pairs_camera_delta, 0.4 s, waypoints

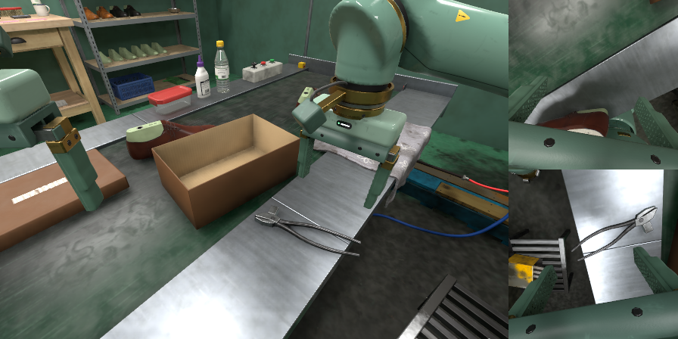R 124 20 372, 0 80 60, -76 -39 52, 97. L -228 30 249, 0 80 61, 100 -3 4, 110. Head -3 37. Camera 1113, 0 -80 -61

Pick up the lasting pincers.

R: position x=-31 y=-1 z=+36 rotation rx=+0.0 ry=+12.6 rz=+10.1 grip=-6 | L: position x=+0 y=+0 z=+0 rotation rx=+0.0 ry=+0.0 rz=+0.0
